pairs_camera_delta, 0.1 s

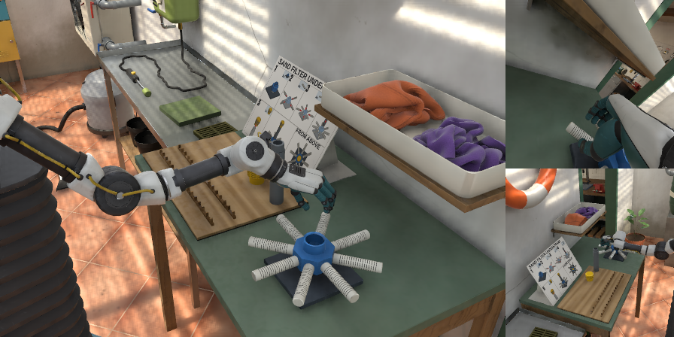R 157 87 1217, 33 77 54, 94 -19 -30, 36, tips 15 21 124, 21 72 125, 4 72 125, -13 73 122, -27 75 109. Base. Camera 832, -1 -85 -53

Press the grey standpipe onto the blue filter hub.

position x=-21 y=-55 z=+6 rotation rx=-1.2 ry=-8.2 rz=-0.6 grip=-1 thumb thumb_x=+0 thumb_y=+0 thumb_z=+0 index index_x=+0 index_y=+0 index_z=+0 middle middle_x=+0 middle_y=+0 middle_z=+0 ring ring_x=+0 ring_y=-1 ring_z=+0 little little_x=+0 little_y=+0 little_z=+0 | base forward=+0 left=+0 turn_left=+0.0
